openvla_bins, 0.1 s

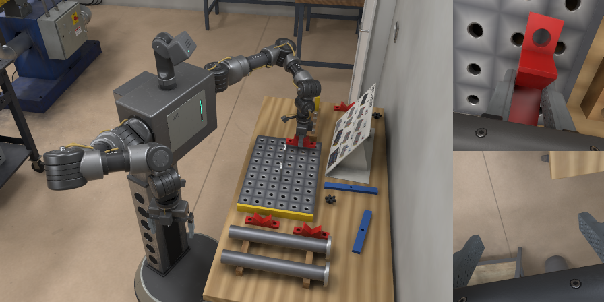R -167 247 1381, 3 77 64, 99 8 -14, 110. L 347 -42 2083, 3 77 64, 25 -62 74, 29. Base. Camera 2238, -3 -77 -64

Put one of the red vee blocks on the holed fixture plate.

128 128 128 128 128 128 255 130 133 127 128 127 128 0 128 128 128
